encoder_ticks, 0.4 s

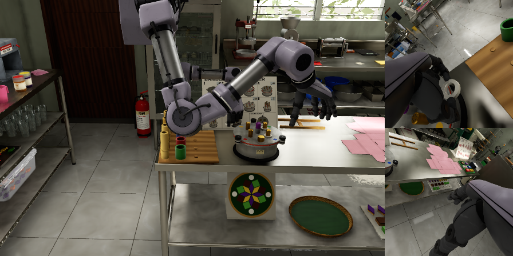R joints 11 30 122 48 -92 -12, 480 -310 413, 0 0 -100, 82 57 0, 96, tips 15 -12 123, 26 105 124, 5 106 125, -16 106 122, -40 102 103. L joints -8 16 97 53 -89 -90, 314 259 128, 0 0 -100, 2 100 0, 20, tips 15 -22 108, 23 -70 109, 5 -45 64, -12 -42 58, -28 -40 52. Torso joints 706. Base. Camera 170 -1224 806, -2 90 -43, 100 3 0
2178,2392,3438,2592,999,1916,96,15,-12,123,26,105,124,5,106,125,-16,106,122,-40,102,103,1955,2226,3154,2647,1040,1026,20,15,-22,108,23,-70,109,5,-45,64,-12,-42,58,-28,-40,52,706,0,0,2048

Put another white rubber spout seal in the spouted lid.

2178,2393,3438,2594,1000,1917,96,15,-12,123,26,105,124,5,106,125,-16,106,122,-40,102,103,2052,2119,3133,2534,1030,1139,5,16,-25,107,23,-66,108,5,-45,64,-12,-42,58,-27,-39,53,706,0,0,2048
